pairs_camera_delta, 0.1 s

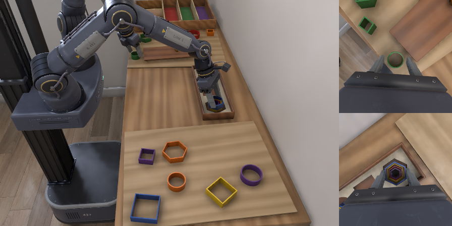R 186 -51 1099, 35 80 49, -44 60 -67, 56. L -176 -312 1403, 20 55 81, 76 44 -49, 62. Base. Camera 750, -1 -74 -67

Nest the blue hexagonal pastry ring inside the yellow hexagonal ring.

R: position x=+0 y=+4 z=+4 grip=-5 | L: position x=+0 y=+4 z=+2 rotation rx=+0.0 ry=+0.1 rz=+0.0 | base forward=+0 left=+0 turn_left=+0.0
